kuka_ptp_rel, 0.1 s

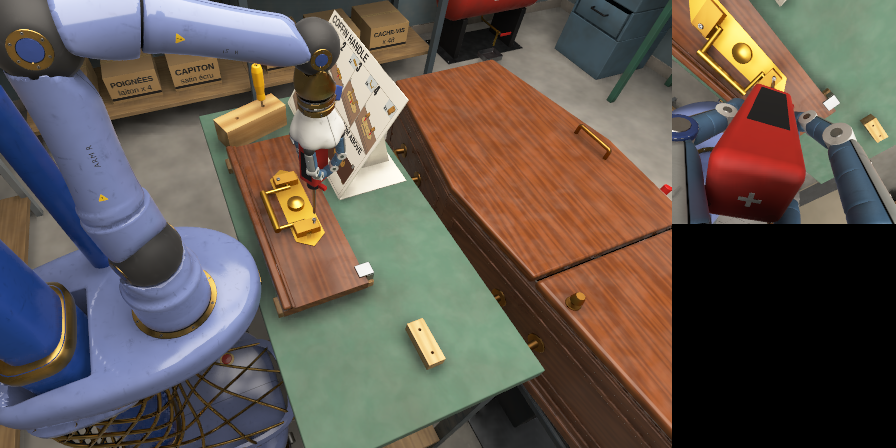R joints -123 12 -122 115 12 70 69, 383 56 244, 3 1 -100, 31 -95 0, 27, tips 0 -47 146, 11 3 147, 3 5 143. Torso joints 530. Base. Camera 187 -467 809, 25 56 -79, 92 -38 2

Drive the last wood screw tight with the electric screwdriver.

PTP_REL {A1 0.17, A2 0.07, A3 0.14, A4 1.22, A5 0.39, A6 -1.44, A7 -0.42}
GRIP(34.3)
